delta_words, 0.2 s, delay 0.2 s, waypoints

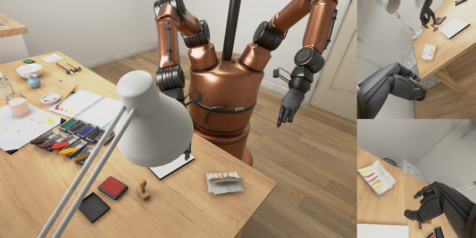R 34 486 515, 6 99 -9, 20 -10 -97, 21, tips 13 16 104, 13 63 105, 5 37 63, -8 34 56. L 352 460 641, -8 100 -5, 49 8 87, 9, tips 12 -24 105, 13 -55 106, 5 -36 62, -8 -34 55. Camera 594, 2 58 81, 100 -3 0

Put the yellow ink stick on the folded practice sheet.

R left 22 up 1 away 6 tipnear 2 cw 9 tipright 2 close 1t500500500i500500500m500500500r500500499 L right 0 open 1t500500500i500501499m501500500r500500500
